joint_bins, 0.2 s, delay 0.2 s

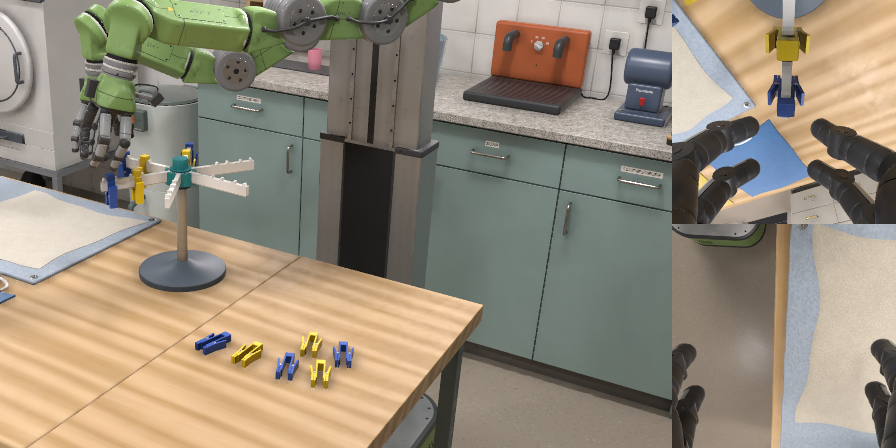R joints 46 -21 67 68 117 151 67, 346 -474 164, 0 0 -100, 100 7 0, 126, tips 18 -74 147, 18 74 147, -18 74 147, -18 -74 147. L joints -34 61 18 20 29 -99 -56, 659 -194 258, 24 -14 -96, 51 86 0, 38, tips 18 27 146, 18 -26 146, -18 -27 146, -18 27 147. Torso joints 847. Base. Camera 1740 827 741, -83 -42 -38, -47 88 5

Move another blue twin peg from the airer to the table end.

128 128 128 128 128 128 128 255 128 128 128 128 128 128 128 128 128 128 128 128 128 130 124 127 127 130 127 72 128 126 128 128 130 128 128 130 128 128 126 128 128 128 128 128
